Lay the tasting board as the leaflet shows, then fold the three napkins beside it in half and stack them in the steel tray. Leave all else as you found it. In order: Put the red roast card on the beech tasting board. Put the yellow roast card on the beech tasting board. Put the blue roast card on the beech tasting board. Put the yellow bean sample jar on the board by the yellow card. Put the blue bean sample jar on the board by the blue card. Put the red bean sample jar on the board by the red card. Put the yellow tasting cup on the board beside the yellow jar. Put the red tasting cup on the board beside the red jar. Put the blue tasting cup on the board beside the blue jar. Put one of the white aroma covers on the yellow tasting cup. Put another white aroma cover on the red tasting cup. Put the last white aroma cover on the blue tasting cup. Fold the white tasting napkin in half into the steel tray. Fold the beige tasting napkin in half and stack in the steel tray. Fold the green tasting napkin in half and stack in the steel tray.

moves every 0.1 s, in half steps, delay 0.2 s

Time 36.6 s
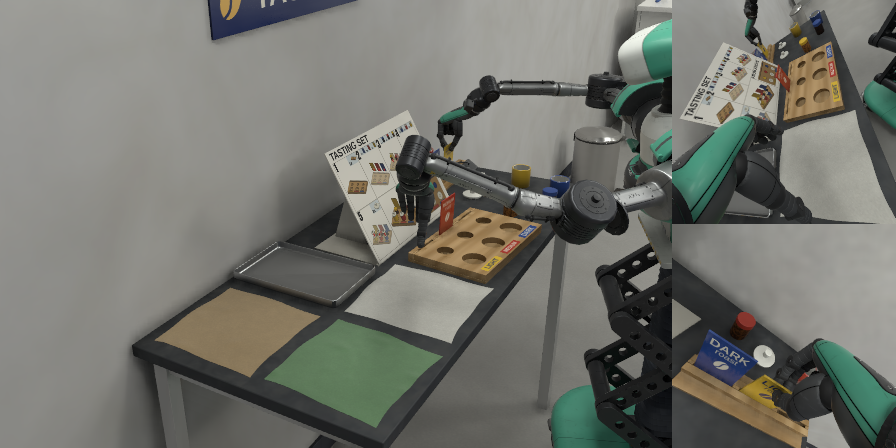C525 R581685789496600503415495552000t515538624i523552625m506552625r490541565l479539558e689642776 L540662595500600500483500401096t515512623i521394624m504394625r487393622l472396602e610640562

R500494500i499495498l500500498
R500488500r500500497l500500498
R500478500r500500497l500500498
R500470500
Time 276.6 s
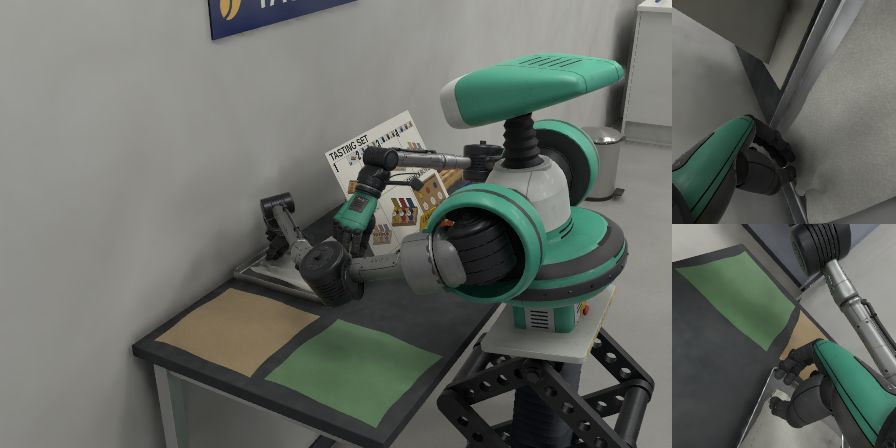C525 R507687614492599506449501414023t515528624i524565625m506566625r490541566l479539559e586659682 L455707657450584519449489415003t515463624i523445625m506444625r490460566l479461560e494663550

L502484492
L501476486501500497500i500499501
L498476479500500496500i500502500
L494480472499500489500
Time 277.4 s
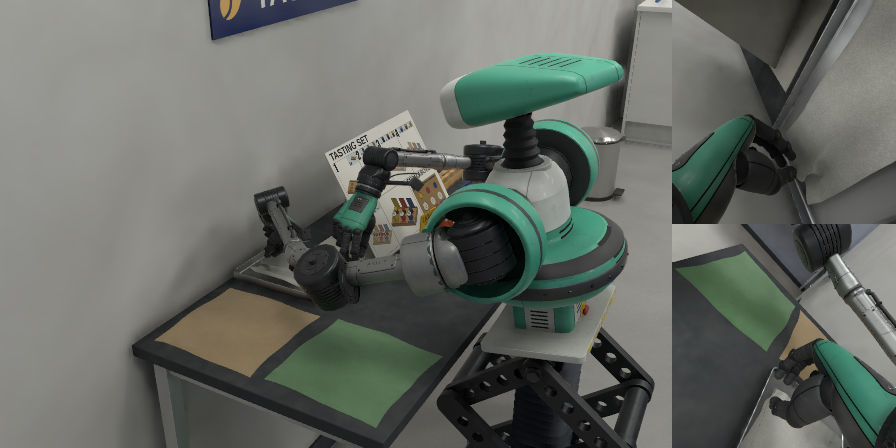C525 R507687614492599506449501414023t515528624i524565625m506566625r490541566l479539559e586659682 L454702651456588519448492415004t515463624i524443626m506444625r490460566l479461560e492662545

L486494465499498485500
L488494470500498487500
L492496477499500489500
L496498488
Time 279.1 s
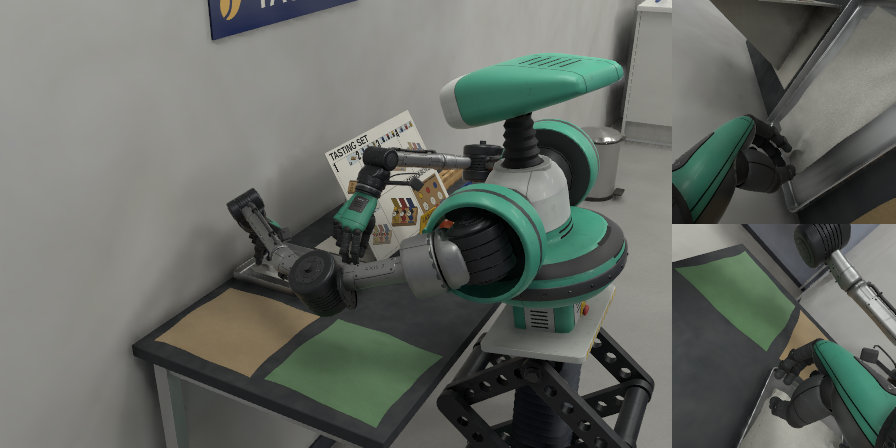C525 R507687614492599506449501414023t515528624i524565625m506566625r490541566l479539559e586659682 L450700640471594518448500415010t515461625i521426628m504446625r490460566l479461560e490662540

Li500490499
Li501490499
Li501491499
L500500500i501491498
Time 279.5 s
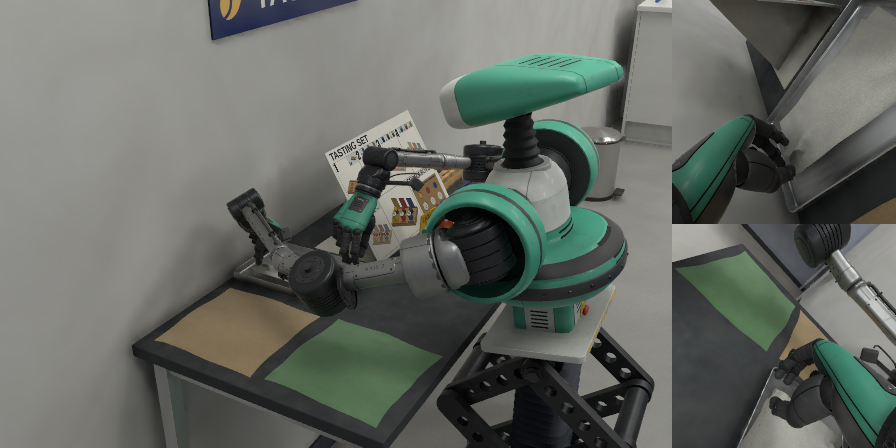C525 R507687614492599506449501414023t515528624i524565625m506566625r490541566l479539559e586659682 L450700640471594518448500415017t515461625i521413628m504446625r490460566l479461560e490662540

L500506504i500493498
L499512510i500495499
L498520513i500492498
L497526511i501492498
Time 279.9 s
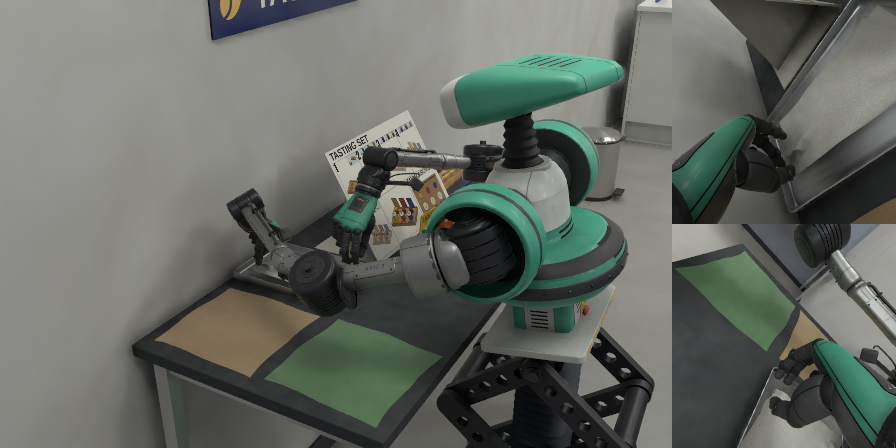C525 R507687614492599506449501414023t515528624i524565625m506566625r490541566l479539559e586659682 L450701640471594518448500415022t515461625i522402626m504446625r490460566l479461560e490662541

L499524507i500496499
L500518504i500496499
L500510500i500496499
hold
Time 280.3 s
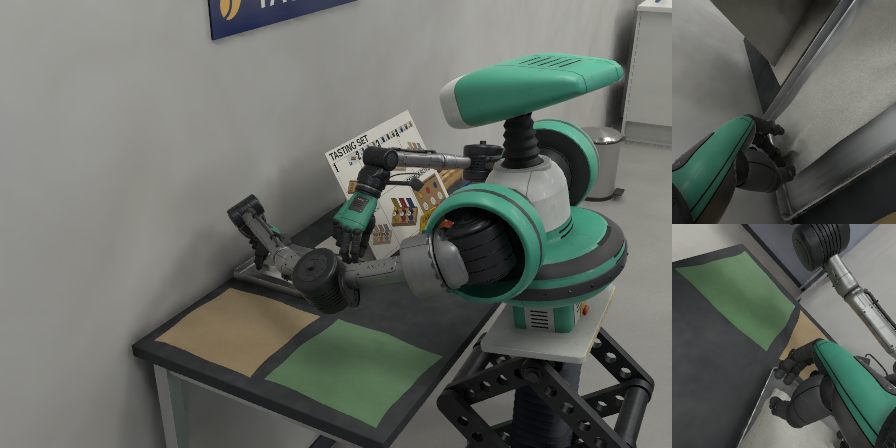C525 R507687614492599506449501414023t515528624i524565625m506566625r490541566l479539559e586659682 L450706643471594518448500415026t515461625i523394624m504445625r490460566l479461560e491663544

Li500496498
Li501495498
Li501494497
Li501494497
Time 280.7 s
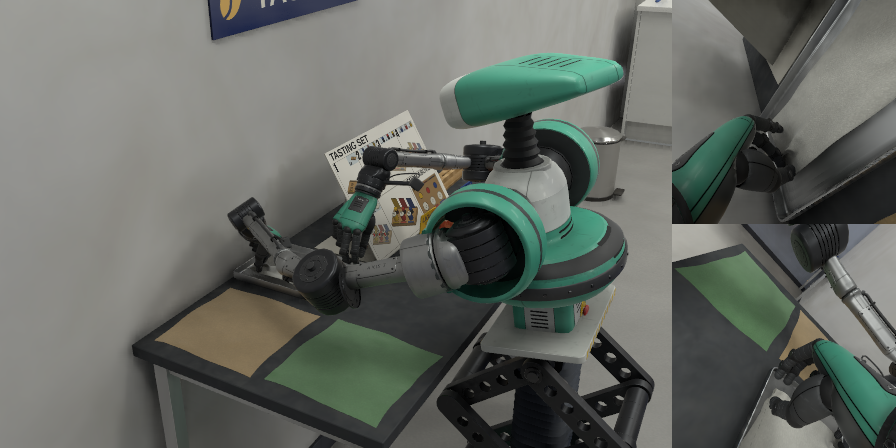C525 R507687614492599506449501414023t515528624i524565625m506566625r490541566l479539559e586659682 L450707643471594518448500415028t515461625i523391623m504445625r490460566l479461560e492663544

L500502500
Li500496498
L501502502i500496498
L500502500i500496498
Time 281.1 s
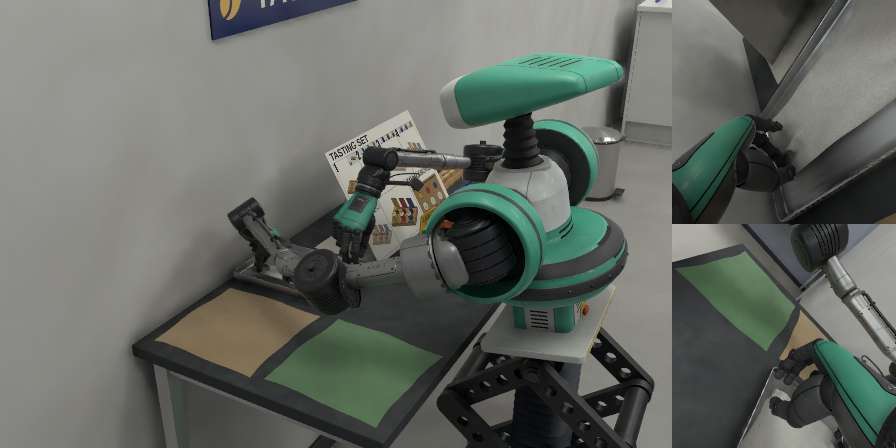C525 R507687614492599506449501414023t515528624i524565625m506566625r490541566l479539559e586659682 L450707643471594518448500415030t515461625i523387621m504445625r490460566l479461560e492663544

Li500496498
L499502498i500496498
Li500496498
L502502499i500496498
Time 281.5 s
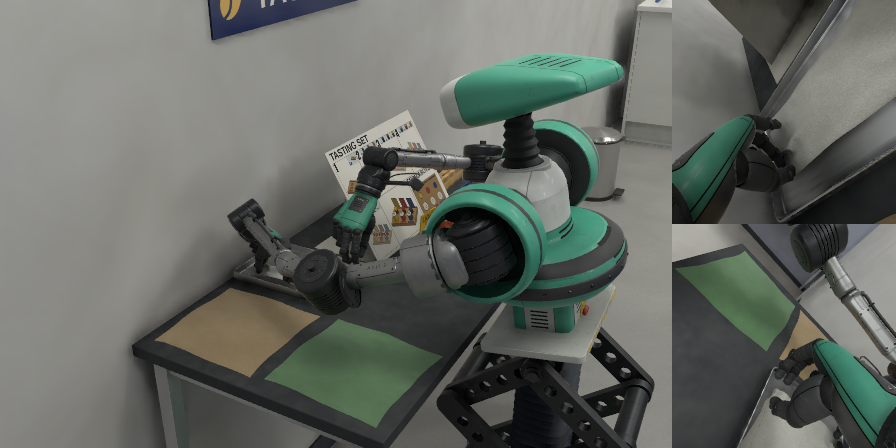C525 R507687614492599506449501414023t515528624i524565625m506566625r490541566l479539559e586659682 L450708643471594518448500415032t515461625i523383619m504445625r490460566l479461560e492663544

Lt500498499i500496498
L502504499t500499499i501497498
Lt500500499i501497498
L500506500i501496498
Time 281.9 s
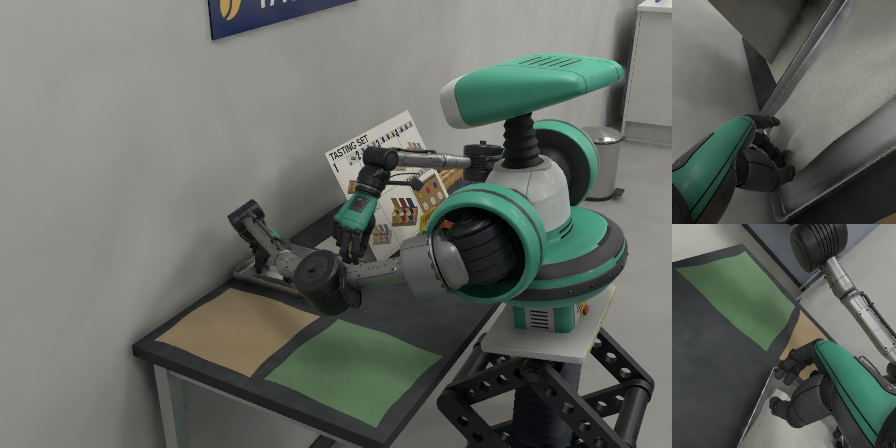C525 R507687614492599506449501414023t515528624i524565625m506566625r490541566l479539559e586659682 L450708642471594518448500415034t515461624i523378616m504445625r490460566l479461560e492664544

Lt501499499
L500500500t502496499i500497498
Lt502493498i500496497
Lt503491497i500496497
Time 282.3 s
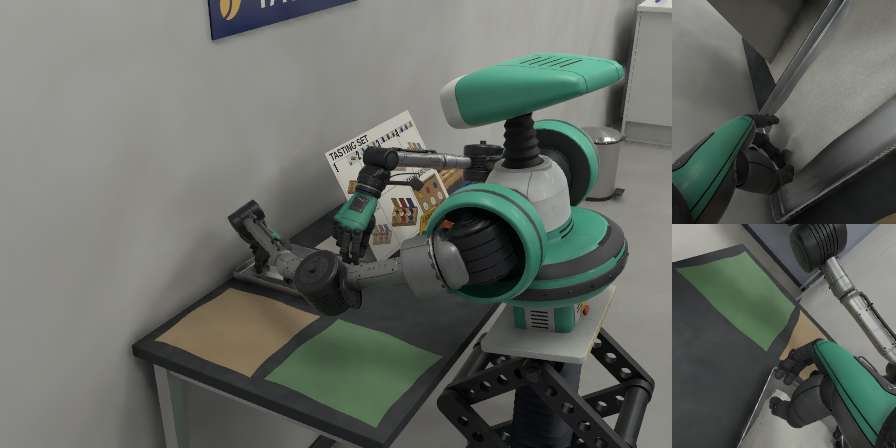C525 R507687614492599506449501414023t515528624i524565625m506566625r490541566l479539559e586659682 L450708642471594518448500415035t514460623i524375614m504445625r490460566l479461560e492664544

Lt503492497i500497497
Lt501498500
Lt499505502
L500498500t498511504
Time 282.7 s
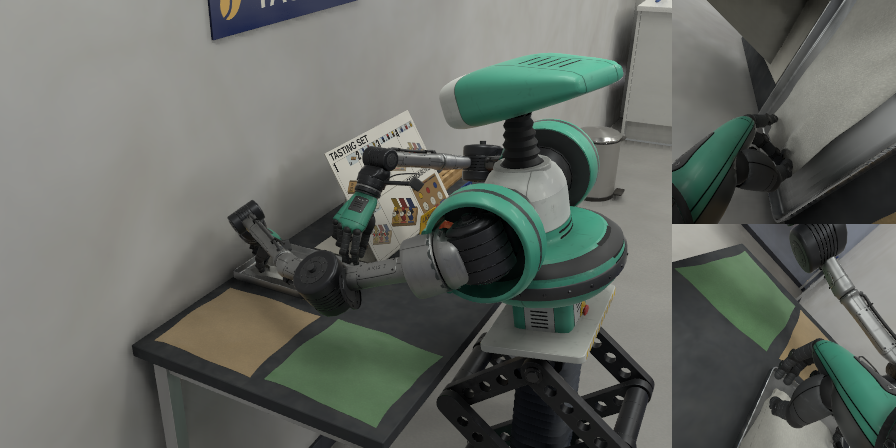C525 R507687614492599506449501414023t515528624i524565625m506566625r490541566l479539559e586659682 L450709642471594518448500415028t516452620i524373613m504445625r490460566l479461560e492664544

Lt498513503
Lt499511502
Lt500508501
Lt500508501
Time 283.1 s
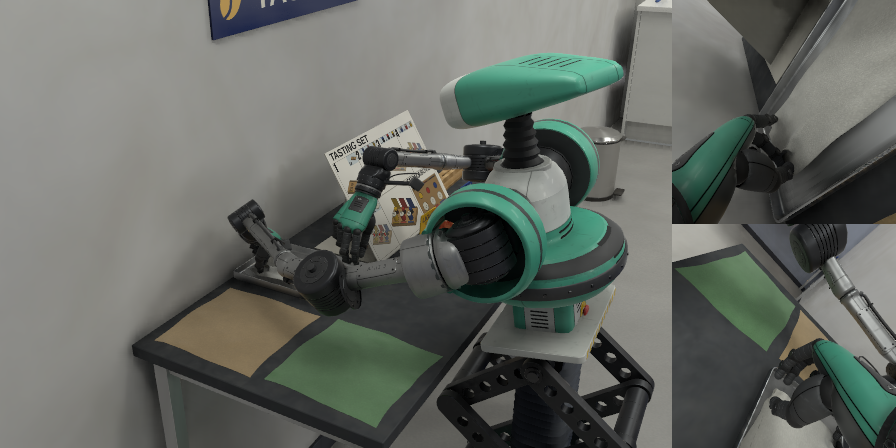C525 R507687614492599506449501414023t515528624i524565625m506566625r490541566l479539559e586659682 L450708643471594518448500415035t515459623i524373613m504445625r490460566l479461560e492664544

Lt501508500
hold
Lt502503500
Lt503494499
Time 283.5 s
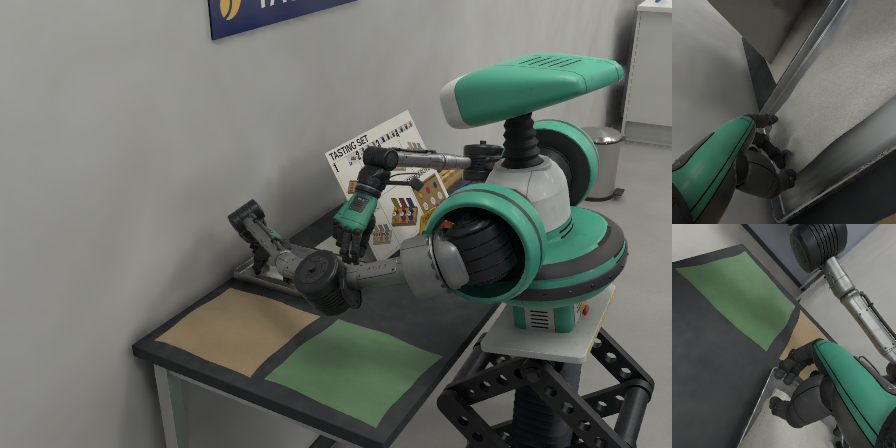C525 R507687614492599506449501414023t515528624i524565625m506566625r490541566l479539559e586659682 L450708643471594518448500415043t514468624i524373613m504445625r490460566l479461560e492664544

Lt504488498
hold
hold
Lt501496499
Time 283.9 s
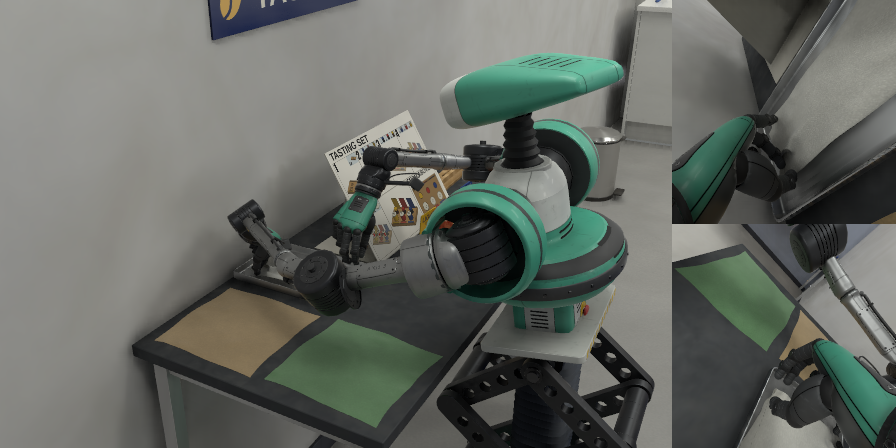C525 R507687614492599506449501414023t515528624i524565625m506566625r490541566l479539559e586659682 L450708642471594518448500415041t516466623i524373613m504445625r490460566l479461560e492664544

Lt501495499
Lt502494498
Lt502494498
hold
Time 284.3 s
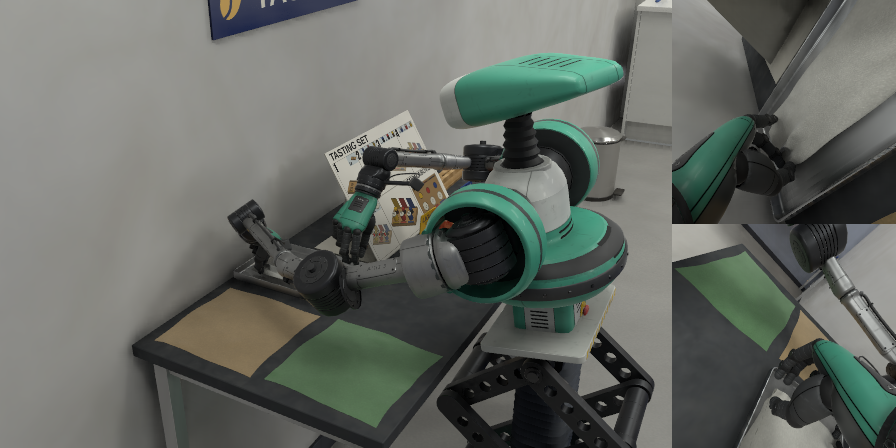C525 R507687614492599506449501414023t515528624i524565625m506566625r490541566l479539559e586659682 L450708642471594518448500415033t518458621i524373613m504445625r490460566l479461560e492664544

hold
hold
L501500502
L502502504
hold
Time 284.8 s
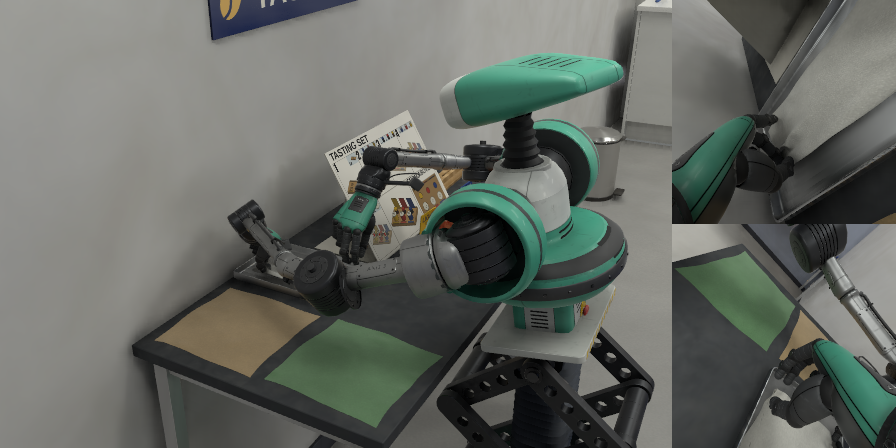C525 R507687614492599506449501414023t515528624i524565625m506566625r490541566l479539559e586659682 L450708642471594518448500415028t520452619i524373613m504445625r490460566l479461560e492664544

hold
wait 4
L501500497
hold
hold
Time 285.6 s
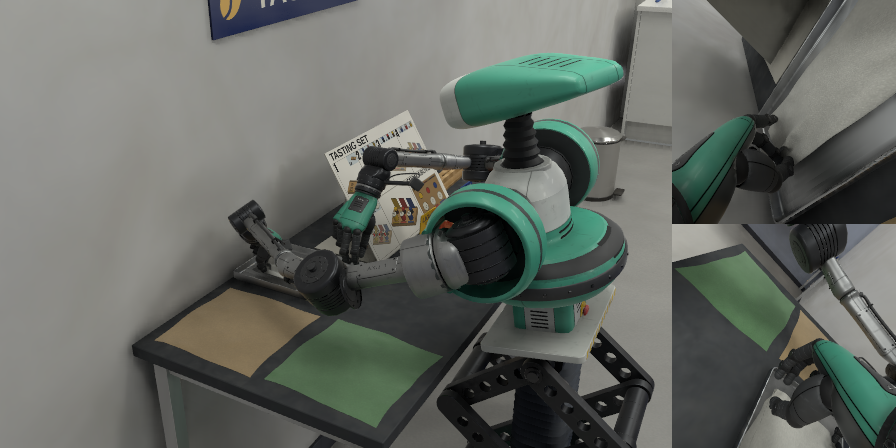C525 R507687614492599506449501414023t515528624i524565625m506566625r490541566l479539559e586659682 L450709643471594518448500415027t520452619i524373613m504445625r490460566l479461560e492664544

L500500500
Lm500495500
hold
hold
Lm500496499
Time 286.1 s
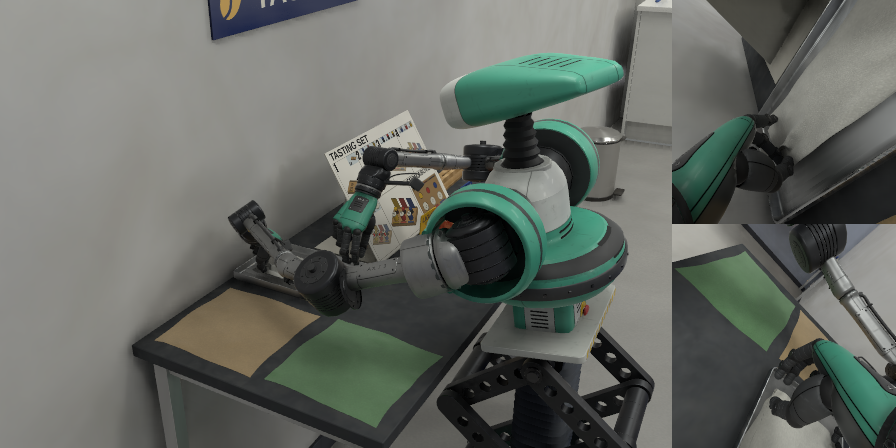C525 R507687614492599506449501414023t515528624i524565625m506566625r490541566l479539559e586659682 L450709643471594518448500415028t520451619i524373613m504443625r490460566l479461560e492664544

Lm500496499
Lm500496499
Lm500495500
Lm500494501
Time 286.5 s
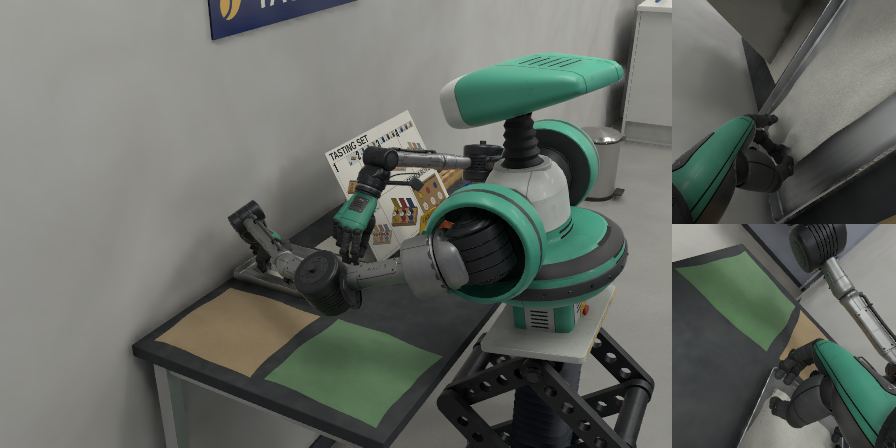C525 R507687614492599506449501414023t515528624i524565625m506566625r490541566l479539559e586659682 L450709643471594518448500415031t520451619i524373613m504438624r490460566l479461560e492664544

Lm500494501
Lm500493501
Lm500494500
Lm500494500
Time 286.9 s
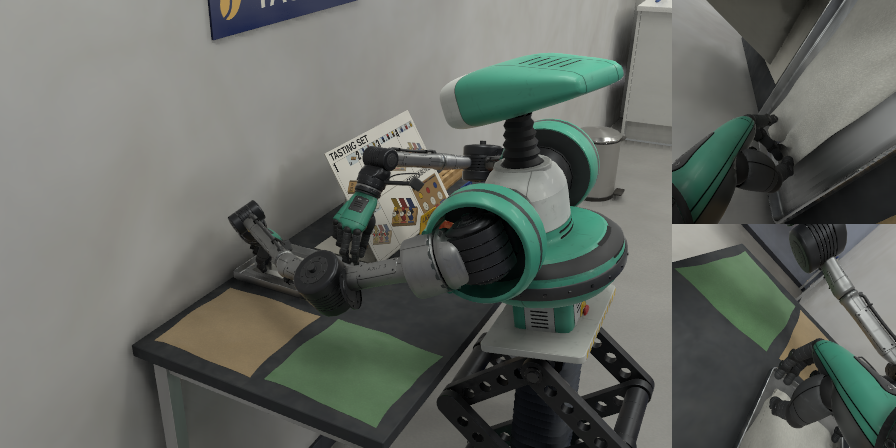C525 R507687614492599506449501414023t515528624i524565625m506566625r490541566l479539559e586659682 L450709643471594518448500415034t520451619i524373613m504431625r490460566l479461560e492664544

Lm500493500
Lm500493500
Lm500493500
Lm500493500
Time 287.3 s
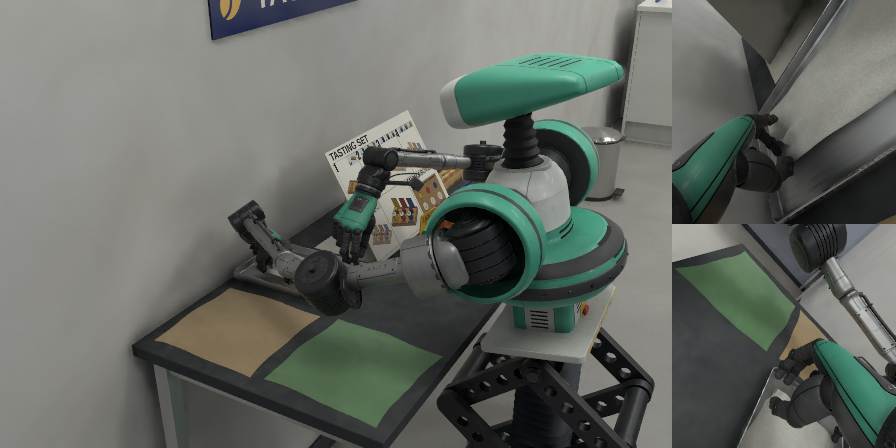C525 R507687614492599506449501414023t515528624i524565625m506566625r490541566l479539559e586659682 L450709643471594518448500415038t520451619i524373613m504423625r490460566l479461560e492664544

Lm500493500
hold
hold
hold
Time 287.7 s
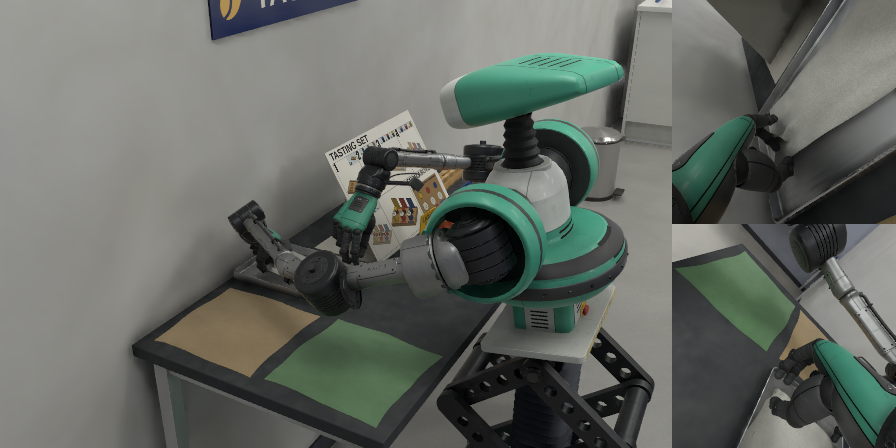C525 R507687614492599506449501414023t515528624i524565625m506566625r490541566l479539559e586659682 L450709643471594518448500415043t520451619i524373613m504415625r490460566l479461560e492664544

L500494500
L501488502
L501480502
L500476500
L500478500
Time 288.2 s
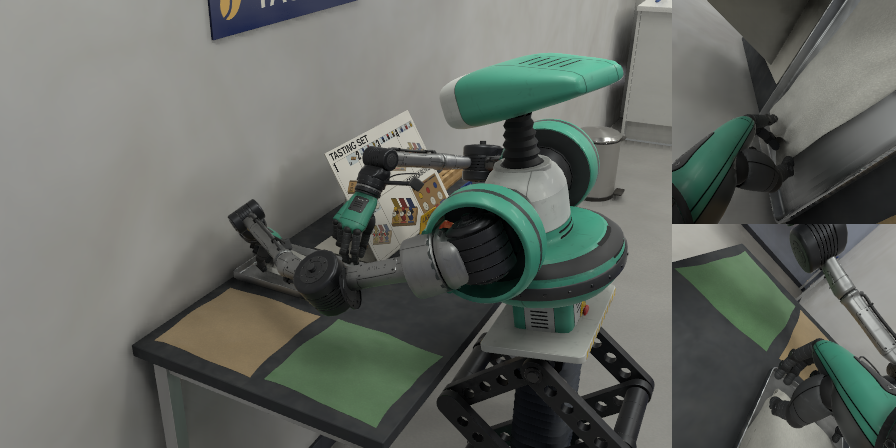C525 R507687614492599506449501414023t515528624i524565625m506566625r490541566l479539559e586659682 L450708643471594518448500415044t520452619i524373613m504413625r490460566l479461560e492664544

L500482500
hold
hold
L500498500
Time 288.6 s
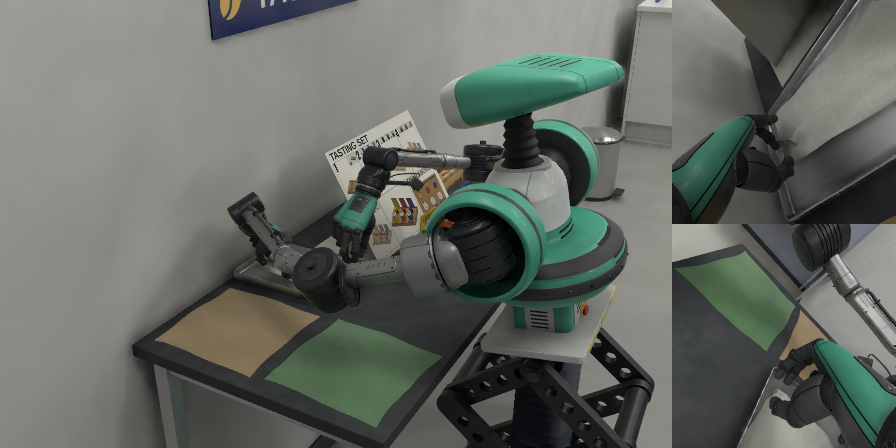C525 R507687614492599506449501414023t515528624i524565625m506566625r490541566l479539559e586659682 L450704643471594518448500415044t520452619i524373613m504413625r490460566l479461560e491662544

hold
hold
hold
L504498507502496504500t495540505i500540513m502501500
L508496514506494508500t495542505i500538513m502500500
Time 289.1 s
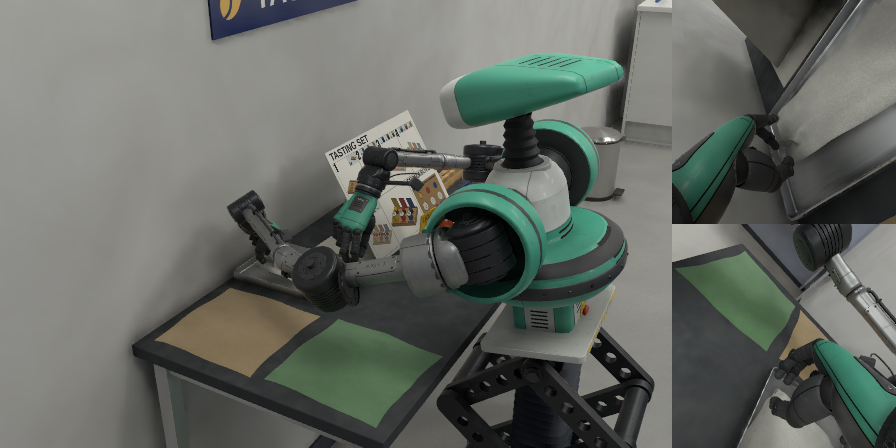C525 R507687614492599506449501414023t515528624i524565625m506566625r490541566l479539559e586659682 L450703643471594518448500415044t520452619i524373613m504413625r490460566l479461560e491662544

L510496522509494513500
L510496527510492515500i499511501
L512496530512492514500t500504500
L512496530512492514500
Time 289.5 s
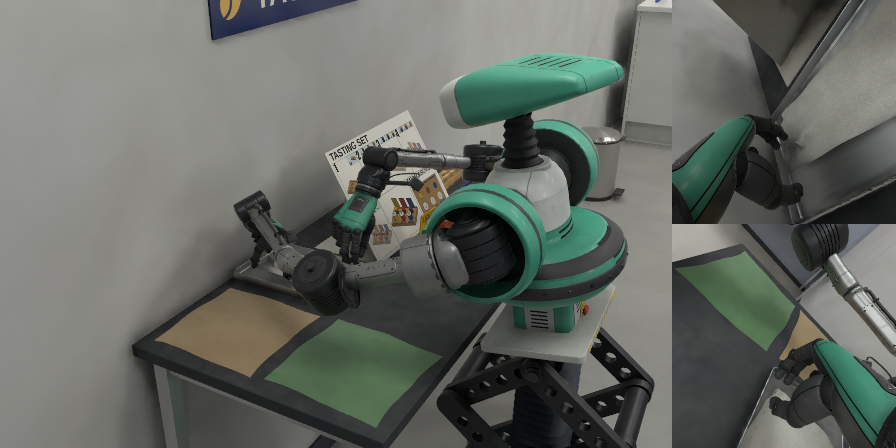C525 R507687614492599506449501414023t515528624i524565625m506566625r490541566l479539559e586659682 L451702646465592520451500413063t515489625i524409626m506413625r490460566l479461560e491663543

L512498527510492515500
L512502527510492515500
L511508526508494511500
L510512522506496506500
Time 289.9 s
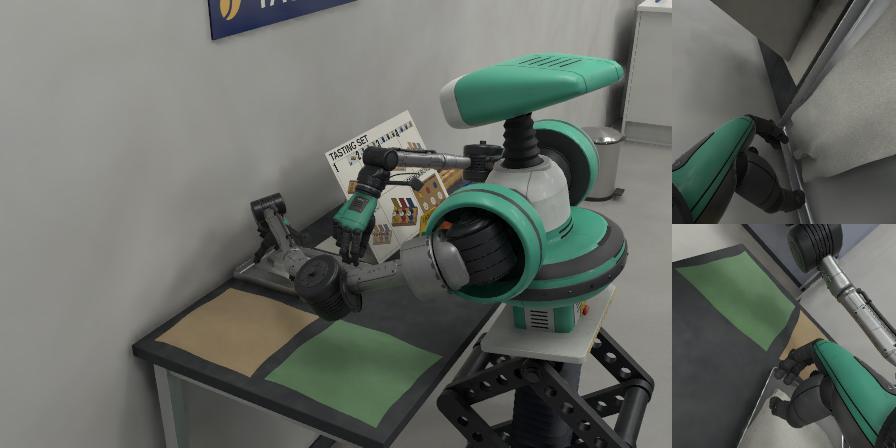C525 R507687614492599506449501414023t515528624i524565625m506566625r490541566l479539559e586659682 L453701652455586524456502410065t515493625i523413626m506413625r490460566l479461560e492666542

L508516519
L507516512501500502500
L503510505
hold
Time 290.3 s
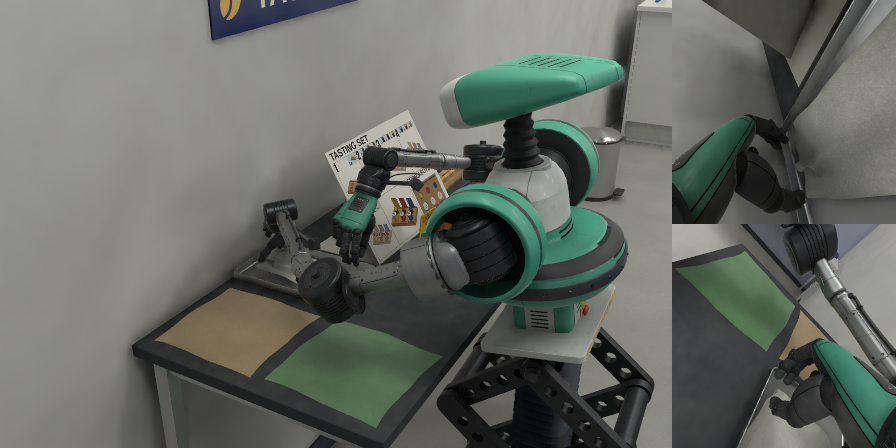C525 R507687614492599506449501414023t515528624i524565625m506566625r490541566l479539559e586659682 L455704657450582526459504409065t515493625i523413626m506413625r490460566l479461560e494668544

hold
hold
L499504503
L498508505
L497510506
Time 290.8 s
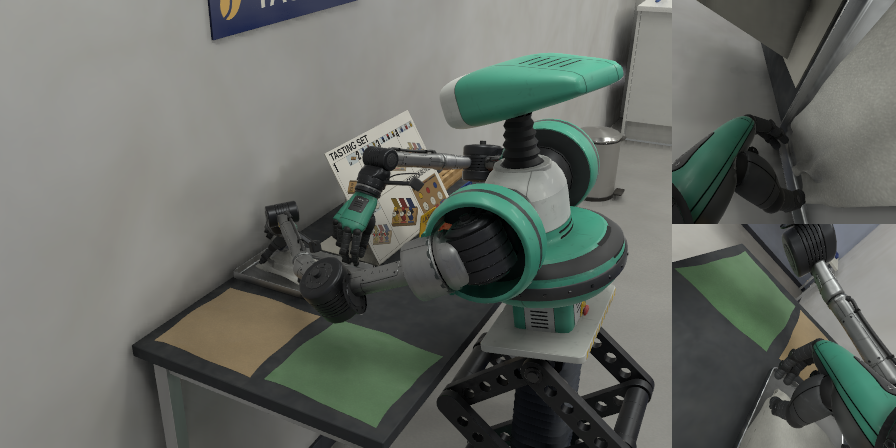C525 R507687614492599506449501414023t515528624i524565625m506566625r490541566l479539559e586659682 L455705658449582526459504409065t515493625i523413626m506413625r490460566l479461560e494668545

L496508505
L496504502
hold
hold
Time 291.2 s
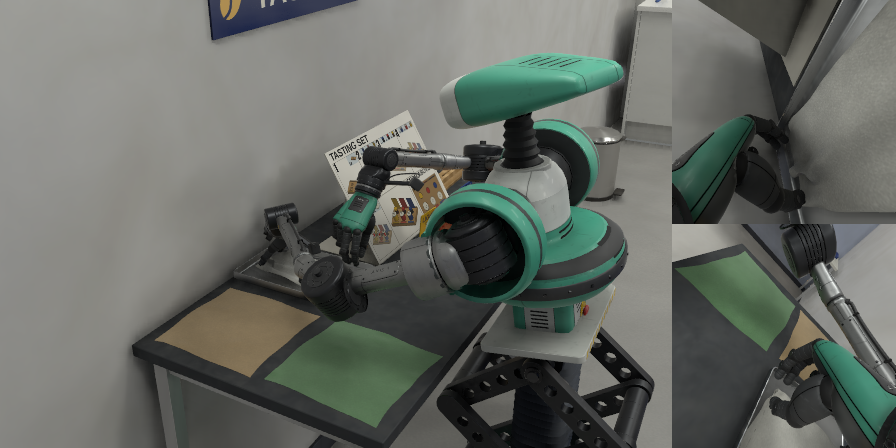C525 R507687614492599506449501414023t515528624i524565625m506566625r490541566l479539559e586659682 L454707659449582526459504409065t515493625i523413626m506413625r490460566l479461560e495668547

hold
L500500500
hold
L500502500
hold
L502502499
L502504499t500497500i500499500m500502500
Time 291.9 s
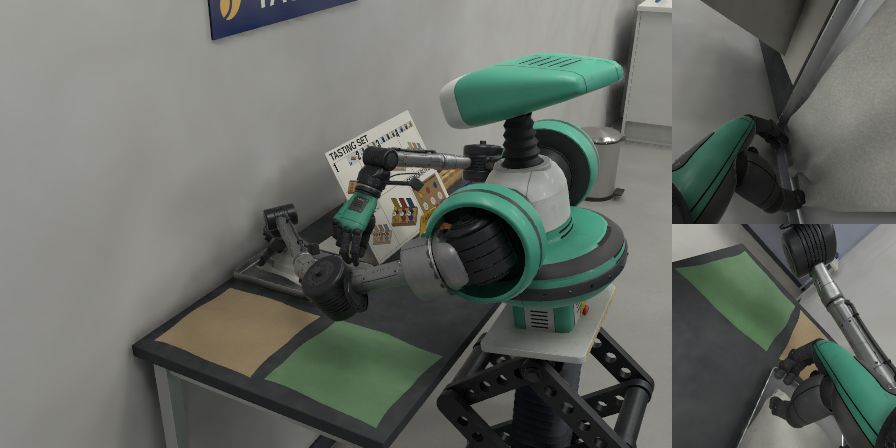C525 R507687614492599506449501414023t515528624i524565625m506566625r490541566l479539559e586659682 L454707659449582526459504409065t515493625i523413626m506413625r490460566l479461560e495668547

Lt500492500i500502500m500504500r500500497l500500498
L500504500t500490500i501503500m500505500l500500497
L498504501t500493500r500500497l501500497
L497506499i501504500m500503500r500500497l501500497
